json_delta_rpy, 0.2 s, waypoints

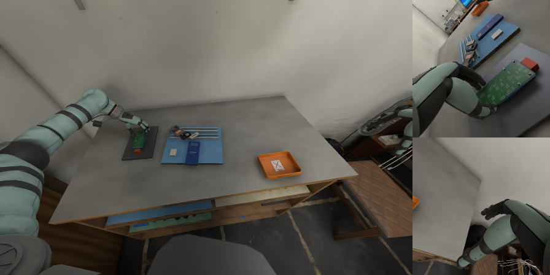R 460 -428 218, 0 0 -100, 100 0 0, 81, tips 13 -10 103, 18 89 104, 3 90 105. L 537 397 39, -5 -5 -100, -25 97 -3, 40, tips 13 -13 105, 18 -65 105, 3 -65 105. Base. Head 8 41. Camera 144 12 510, 65 11 -75, 15 -99 -2

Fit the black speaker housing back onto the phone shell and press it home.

{"right": {"position": {"x": -0.1, "y": 0.1, "z": 0.1}}, "left": {"position": {"x": -0.7, "y": -0.2, "z": 9.4}, "thumb": {"thumb_x": -0.1, "thumb_y": 0.6, "thumb_z": 0.0}, "index": {"index_x": 0.0, "index_y": 0.1, "index_z": 0.0}, "middle": {"middle_x": 0.0, "middle_y": 0.3, "middle_z": -0.4}}, "base": {"forward": 0.0, "left": -0.1, "turn_left": 0.0}}
